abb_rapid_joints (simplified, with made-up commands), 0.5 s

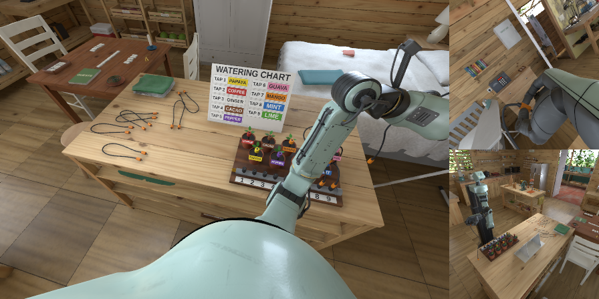R joints 22 41 121 -59 -95 96, 558 -412 1272, 67 -68 -29, -71 -70 0, 0, tips 23 42 128, 25 69 130, 8 54 75, -13 52 67. Torso joints 575. Base. Camera 103 18 1548, 59 15 -79, 25 -97 0
MoveAbsJ [22.2,41.1,120.8,-58.7,-94.5,95.6], v10, fine, tool0;
g_MoveTo 0.5;
Set_thumb [22.9,41.8,128.2];
Set_index [25.2,68.8,130.0];
Set_middle [8.5,54.1,75.2];
Set_ring [-13.4,51.8,67.4];
Set_torso [575.4];
Set_base [0.0,0.0,0.0];

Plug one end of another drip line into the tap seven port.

MoveAbsJ [22.6,38.3,116.9,-54.9,-90.5,99.9], v100, fine, tool0;
g_MoveTo 0.0;
Set_thumb [24.4,48.8,125.2];
Set_index [25.7,61.7,127.0];
Set_middle [8.5,54.1,75.1];
Set_ring [-13.4,51.9,67.5];
